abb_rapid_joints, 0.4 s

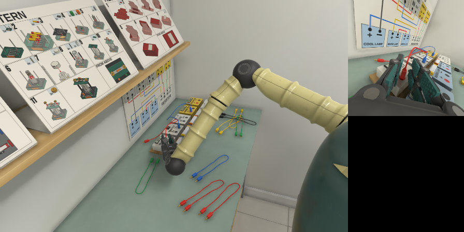R joints 106 0 44 96 36 98 139, 864 28 902, 88 -47 -12, -47 -88 0, 22. Torso joints 604. Base. Camera 14 616 1647, 69 -52 -51, -63 -77 -6
MoveAbsJ [105.9,0.1,43.7,95.8,36.0,98.3,138.8], vmax, fine, tool0;
g_MoveTo 22.3;
Set_torso [604.4];
Set_base [0.0,0.0,0.0];

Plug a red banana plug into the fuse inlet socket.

MoveAbsJ [107.1,-0.5,46.5,99.6,38.8,102.4,139.1], vmax, fine, tool0;
Set_base [0.1,0.0,0.0];
